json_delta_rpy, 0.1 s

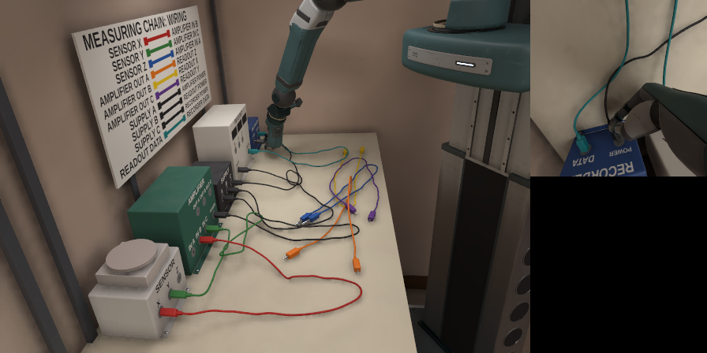R 275 -643 44, 11 -90 -42, 14 43 -89, 0, tips 15 42 124, 17 52 126, 6 44 68. Base. Camera 711 652 567, -27 -86 -44, -93 35 -9

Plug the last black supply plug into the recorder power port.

{"arm": {"position": {"x": -1.1, "y": 1.7, "z": 0.1}, "thumb": {"thumb_x": 0.2, "thumb_y": 1.5, "thumb_z": -0.1}, "index": {"index_x": 1.2, "index_y": -0.5, "index_z": 0.0}}}
